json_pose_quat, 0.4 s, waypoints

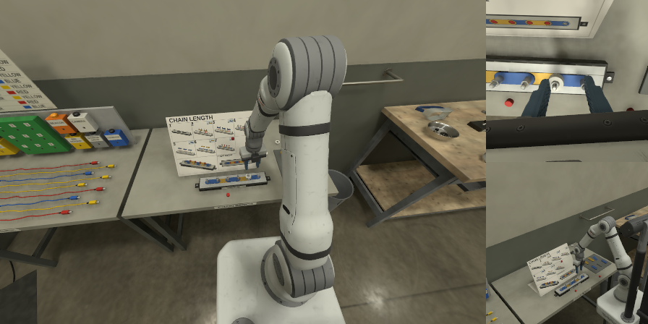R 498 58 953, 1 0 -100, 17 -99 0, 45. Base. Camera 0 144 1580, 64 -5 -76, -8 -100 0
{"arm": {"position": [0.498, 0.058, 0.953], "rotation": [0.002, -0.996, -0.084, -0.004], "gripper": 0.045}, "base": [0.000, 0.000, 0.000]}

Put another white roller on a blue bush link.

{"arm": {"position": [0.579, -0.011, 0.938], "rotation": [0.001, -0.932, -0.363, -0.002]}}
